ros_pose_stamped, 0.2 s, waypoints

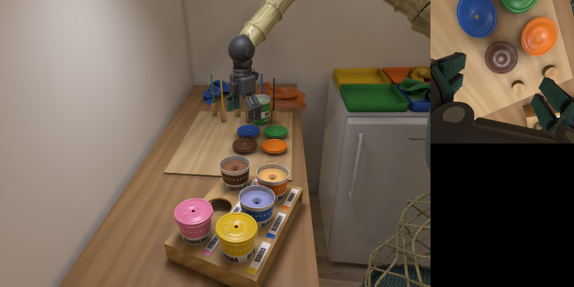R 724 -181 954, 0 1 -100, -70 71 0, 111. Camera 555 854 1438, 23 -84 -49, -97 -22 -8
pose: {position: {x: 0.7242, y: -0.1808, z: 0.9536}, orientation: {x: -0.380, y: 0.925, z: 0.003, w: 0.003}}
gripper: {position: 0.1114}

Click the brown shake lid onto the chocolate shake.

pose: {position: {x: 0.7258, y: -0.1839, z: 0.9183}, orientation: {x: -0.381, y: 0.925, z: 0.000, w: -0.001}}
